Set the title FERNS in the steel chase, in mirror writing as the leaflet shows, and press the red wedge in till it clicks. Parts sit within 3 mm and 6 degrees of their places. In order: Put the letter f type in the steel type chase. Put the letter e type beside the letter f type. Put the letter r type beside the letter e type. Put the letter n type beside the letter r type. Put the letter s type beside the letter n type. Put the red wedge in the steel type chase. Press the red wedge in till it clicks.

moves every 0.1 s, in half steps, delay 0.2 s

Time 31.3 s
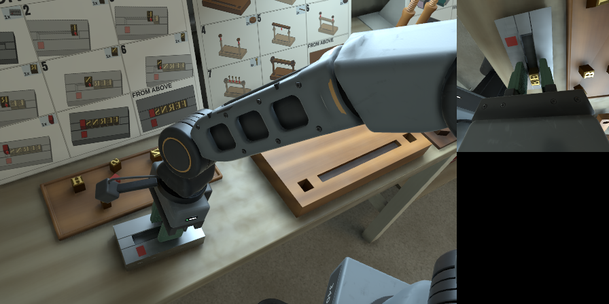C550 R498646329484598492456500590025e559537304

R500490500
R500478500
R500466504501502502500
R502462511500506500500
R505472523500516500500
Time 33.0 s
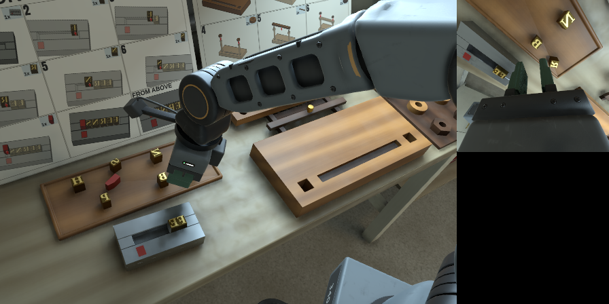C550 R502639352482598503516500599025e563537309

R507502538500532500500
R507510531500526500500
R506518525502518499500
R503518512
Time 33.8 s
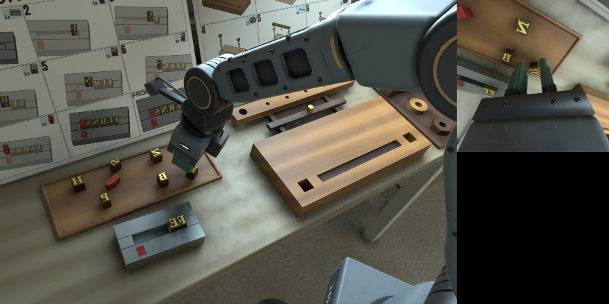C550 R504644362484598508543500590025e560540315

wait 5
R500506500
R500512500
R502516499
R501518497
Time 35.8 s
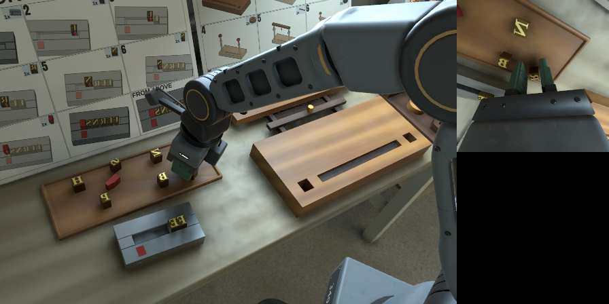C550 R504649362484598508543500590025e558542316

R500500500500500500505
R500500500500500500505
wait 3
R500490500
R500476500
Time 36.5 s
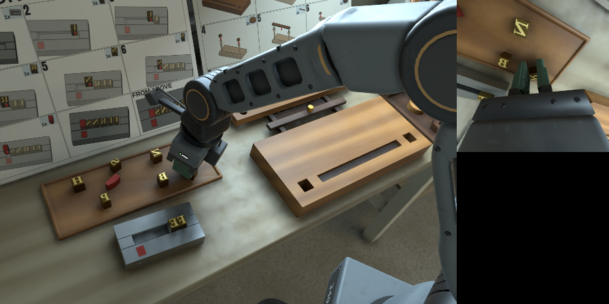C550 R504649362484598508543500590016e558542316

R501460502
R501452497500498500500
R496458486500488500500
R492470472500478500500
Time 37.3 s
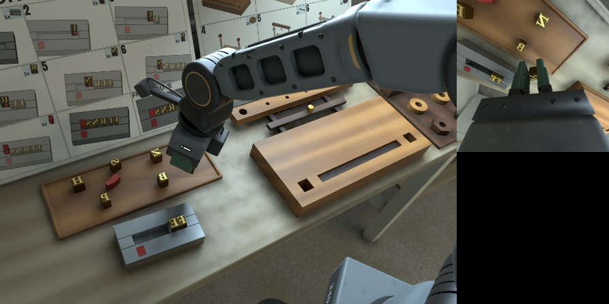C550 R503638356483598505528500596016e563537310

R488498454498466501500
R488500454500466500500
R488500454500466500500
R488500454499466498500
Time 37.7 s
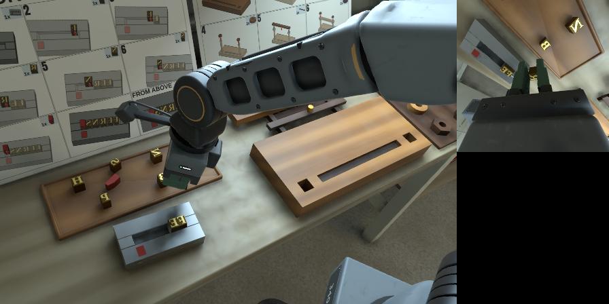C550 R500637346482598501503500600016e563536307

R488500454499466498500
R488500454500466500500
R489498455498466501500
R488500458498468501500
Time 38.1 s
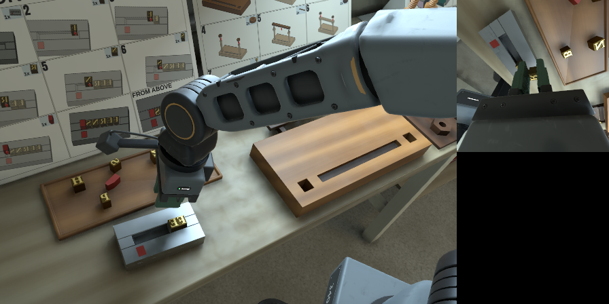C550 R497638336483598496478500598016e562535304

R489510467500474500500
R494520475500482500500
R497522488500490500500
R500516496
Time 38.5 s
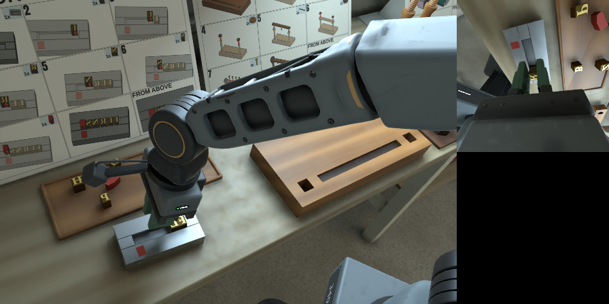C550 R495639328484598493458500591016e561535302

R500508500
hold
hold
hold
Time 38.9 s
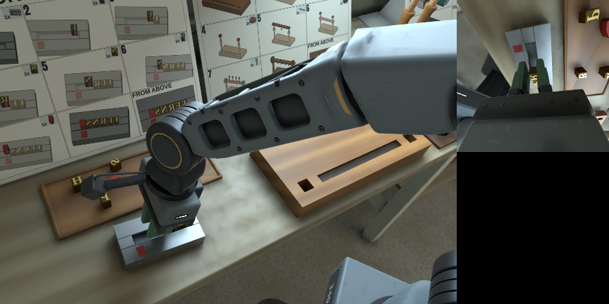C550 R494642327484598492456500590016e559536303

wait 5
R500502500
R498506501
R498510501
R500510500
R500512500
R500512500
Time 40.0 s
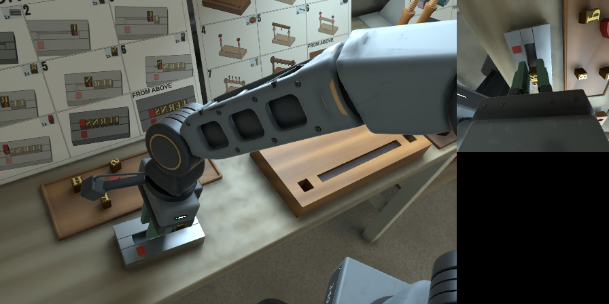C550 R494643327484598492456500590016e559537303

R500510500
R502506499
R503504501
hold
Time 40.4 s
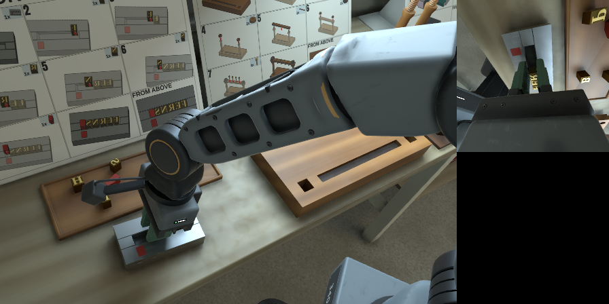C550 R494645327484598492456500590016e557538304

R501500502
hold
hold
hold
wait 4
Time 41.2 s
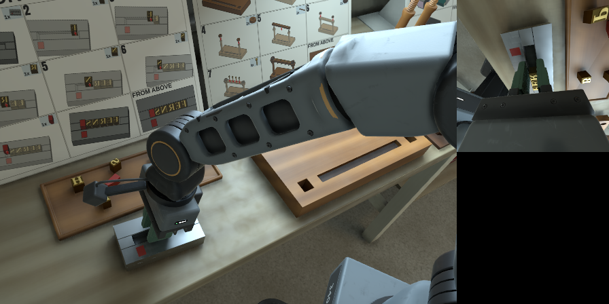C550 R494646327484598492456500590016e557538304

R501500502500500500515
R500500500500500500509
R500498500
hold
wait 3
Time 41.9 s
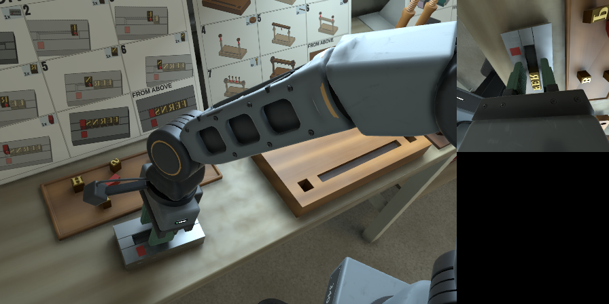C550 R495646327484598492456500590029e557538304

hold
hold
hold
hold
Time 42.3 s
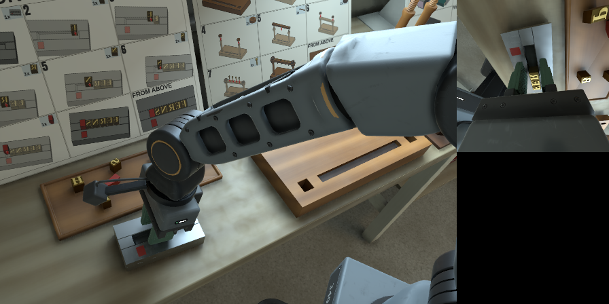C550 R494646327484598492456500590025e557538304

hold
R500490500
R501478502
R500466504500504500500
R499462510499510498500
R498474520499520498500
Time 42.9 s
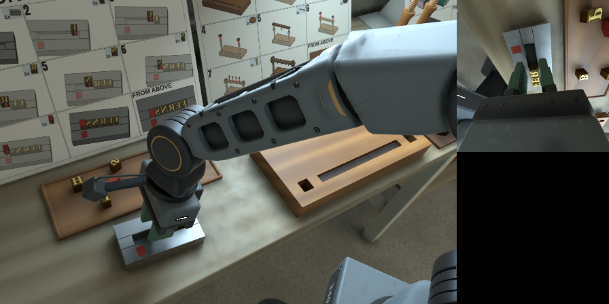C550 R495643328484598492456500590025e558537303

R497492530500530496500
R497502533499534494500
R497502533499536494500
R498500534500536496500
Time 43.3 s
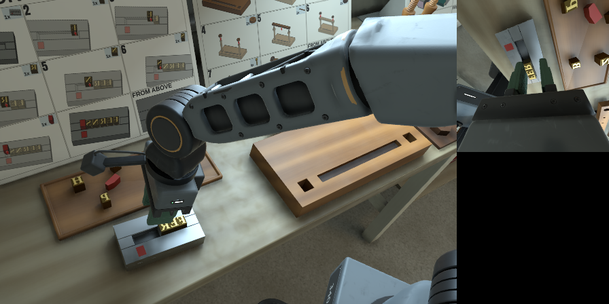C550 R494638332485599494472501596025e560536303

R498502534500536496500
R498502534500536496500
R498502534500536496500
R497502533500534496500
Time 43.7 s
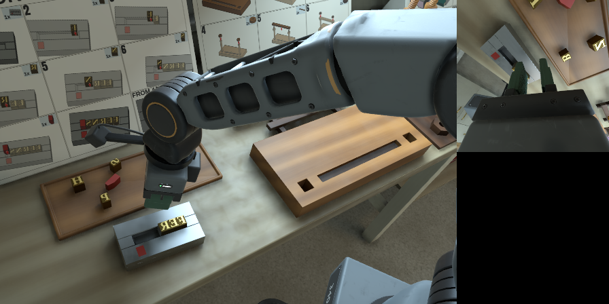C550 R494639339487599497498503600025e558538306

R497502533500534496500
R499502533498536497500
R498502534498536497500
R498502532500534496500
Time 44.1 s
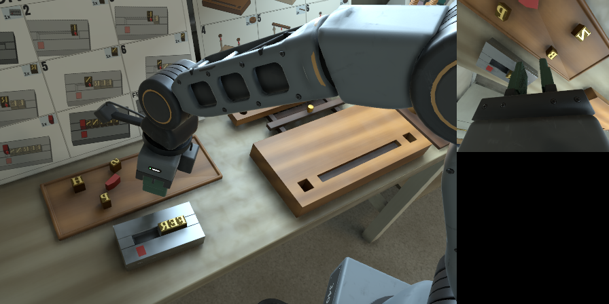C550 R493639346490600499524503597025e556540309

R497502533499534494500
R497502533500536496500
R498504534500536496500
R498502534500534496500
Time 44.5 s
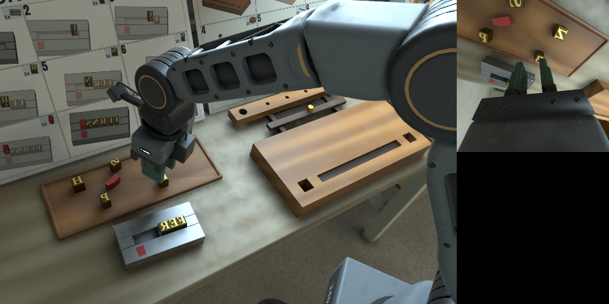C550 R493639352493600500545503589025e554542312

R498502534500534496500
R497502533500536496500
R498502532500534496500
R500510526498528497500
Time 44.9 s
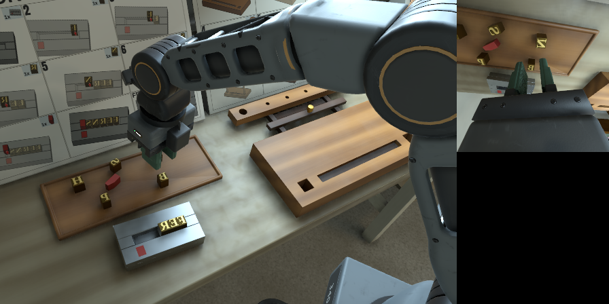C550 R493640359496600501566502575025e552545316

R500518519498520497500
R499520510499512498500
R500516504
R500510500
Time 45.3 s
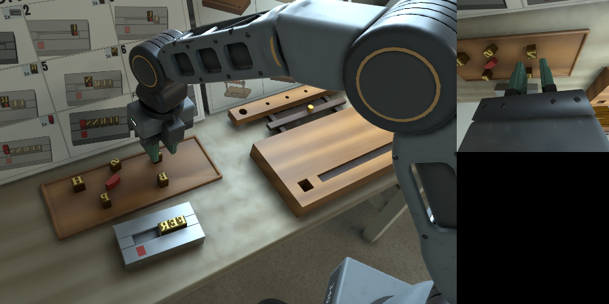C550 R493642365499600500580500560025e549549320

hold
hold
hold
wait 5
R500504500
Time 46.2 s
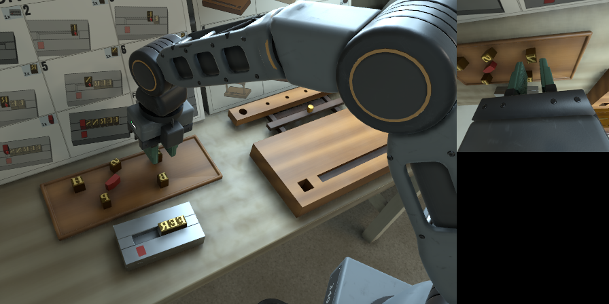C550 R492644365500600500581500558025e548550321

R500510500
R500516500500502500500
R500518500
R500516500
R499512498
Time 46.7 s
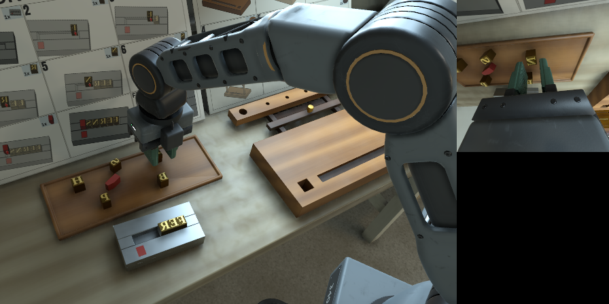C550 R492646365500600500582500558025e548550321

R499508498
hold
hold
hold
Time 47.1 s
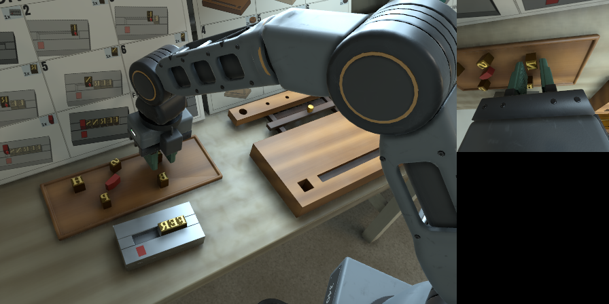C550 R492649365500600500582500557025e547551322

R500500500500500500496
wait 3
R500500500500500500496
hold
R500500500500500500496
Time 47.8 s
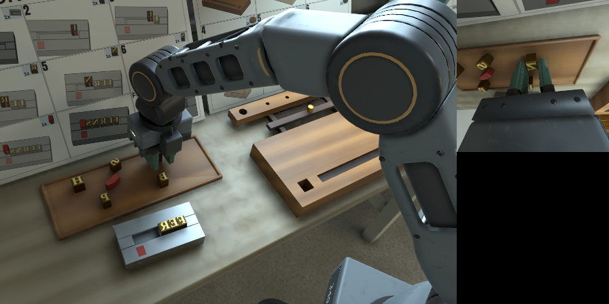C550 R492649365500600500582500557021e547552322

hold
hold
R500498500500500500496
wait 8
R501490502
R501478502
R498460501
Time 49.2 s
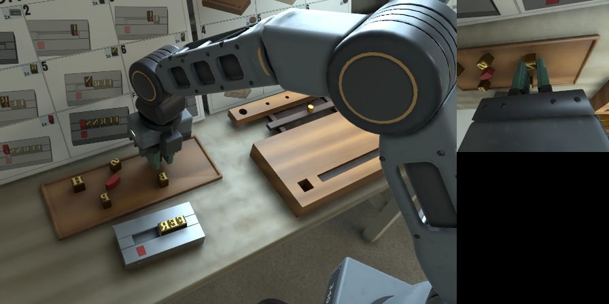C550 R492649365500600500582500557016e547551322

R497448499500502500500
R499454491500512500500
R501468483500522500500
R499486475500530500500
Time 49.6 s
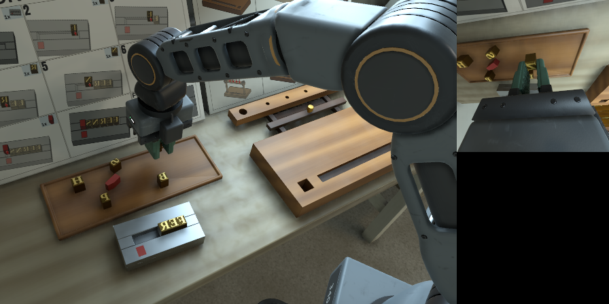C550 R492640365499600500583500556016e549549320

R499494472500534500500
R501500471500536500500
R501500471500536500500
R498500471500536500500
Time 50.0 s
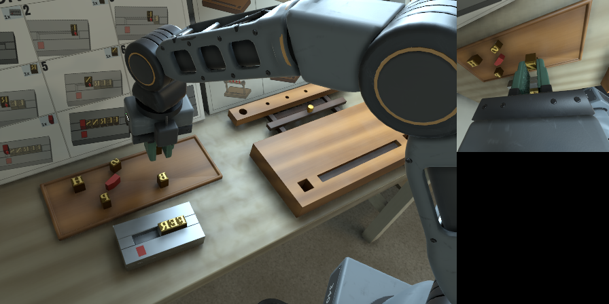C550 R492637360500600500592500540016e551546317

R498500471500534500500
R499500472500534500500
R499498472500536500500
R499500472500536500500
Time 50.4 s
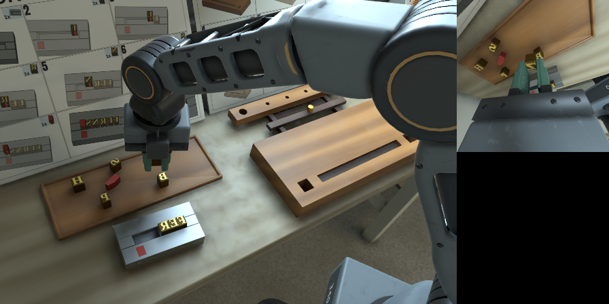C550 R492638353500600501599500512016e552544314

R499500472500536500500
R501498471500534500500
R501498471498534501500
R498500471498536501500
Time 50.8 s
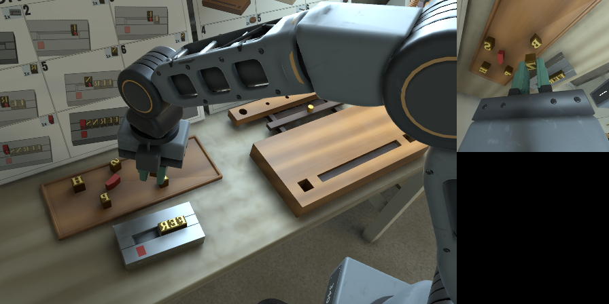C550 R492638347500600501599500485016e552542311

R498500471499536498500
R499498472499534498500
R501498471500534500500
R501500471500536500500
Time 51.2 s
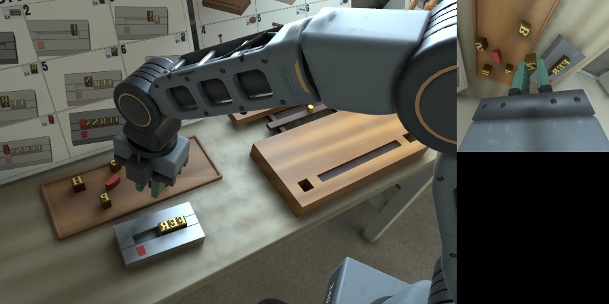C550 R492637341500600500592500460016e553541308

R499500472500536500500
R499500472500536500500
R499500472500534500500
R499500472500534500500
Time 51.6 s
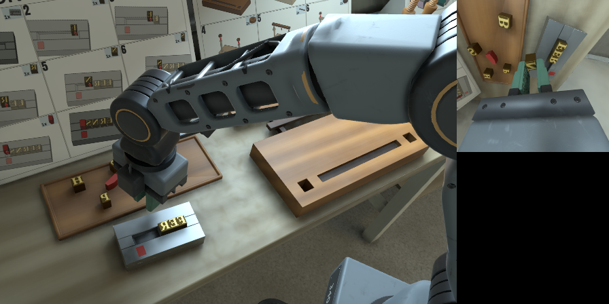C550 R492637335500600500579500438016e554540305

R499500472500536500500
R499500472500536500500
R499502472500534500500
R500510477500528500500
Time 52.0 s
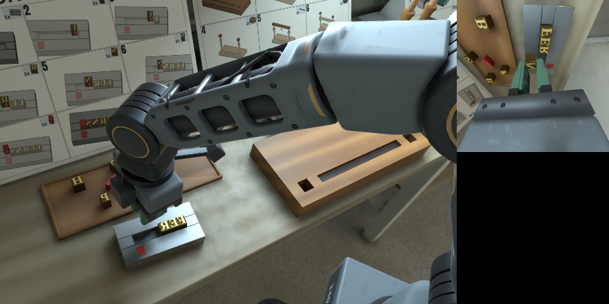C550 R491637329500600500560500420016e555539303

R499518484500520500500
R499520491500510500500
R501518497
hold
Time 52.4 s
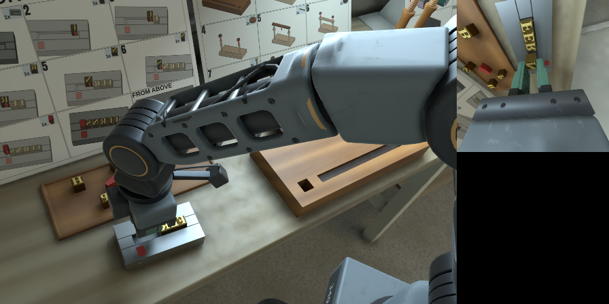C550 R491640325501600500544500410016e554539301

R500504500
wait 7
R500502500
R500504500
R500508500
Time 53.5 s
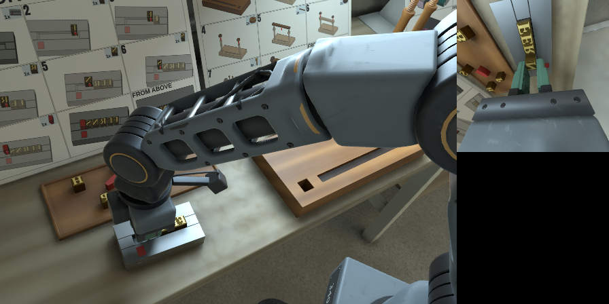C550 R491642324501600500544500410016e553539301

R500510500
R500512500
R500512500
R500510500
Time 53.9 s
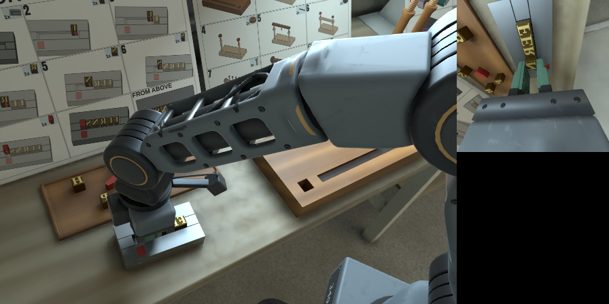C550 R491643324501600500544500410016e552540302

R501508502
hold
R502502503
hold
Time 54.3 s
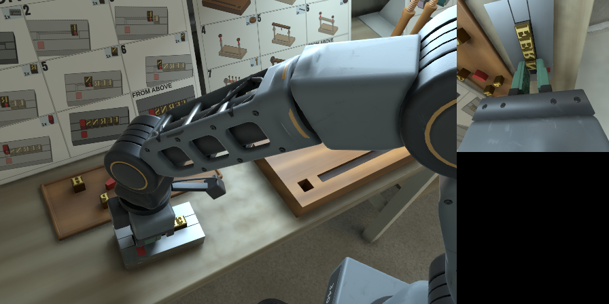C550 R491646324501600500544500410016e551541302

R501500502
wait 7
R501500502500500500515
R500500500500500500508
hold
hold
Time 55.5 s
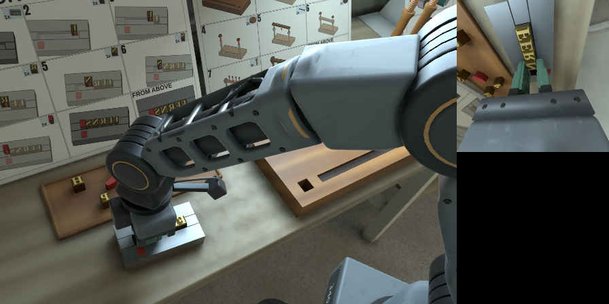C550 R491646325500600500544500410016e551541302

hold
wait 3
R500490500
R500478500
R498466504500496500500
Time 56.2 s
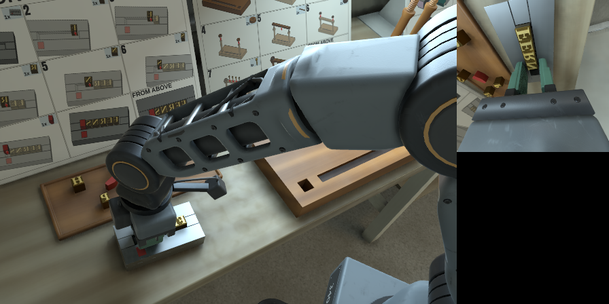C550 R491646325501600500544500410024e551541302

R495464508500490500500
R492476514503480501500
R490492518504470500500
R488500522503466498500
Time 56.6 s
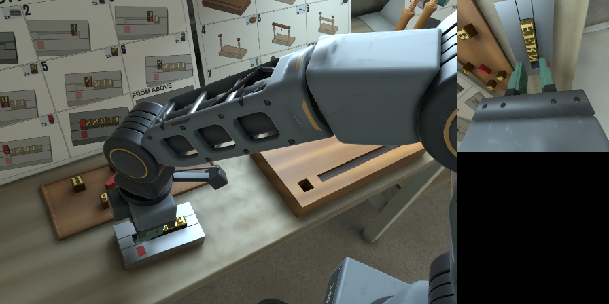C550 R491640325500600500547500412024e554539301

R489502523503466498500
R487500525503466501500
R489500523503466501500
R489500523504468500500
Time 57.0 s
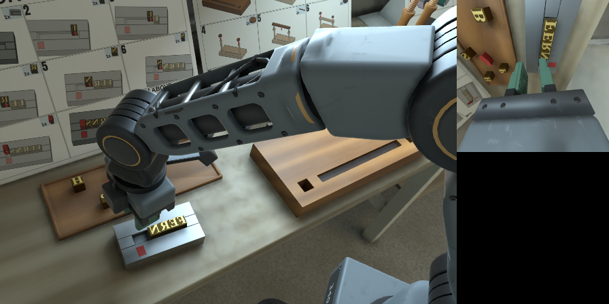C550 R489639330501600503566502425024e552540303

R488502522504468500500
R488500522504466500500
R488500522504466500500
R488500522504466500500
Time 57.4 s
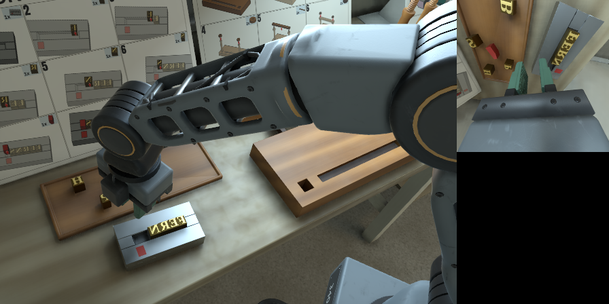C550 R486639335500600506582504443024e550542305

R488500522503466501500
R489500523503466501500
R489500523504466500500
R488500522504466500500
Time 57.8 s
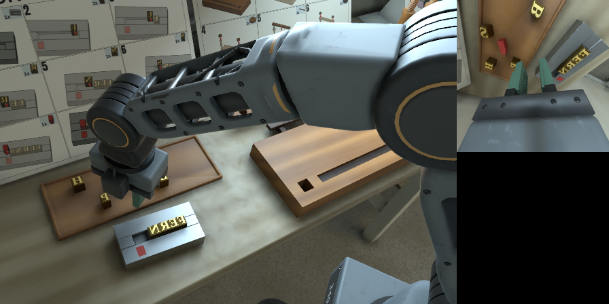C550 R484639339498600508594505465024e549543306

R485500521504468500500
R488502522504468500500
R486502523503466498500
R488500522502466499500
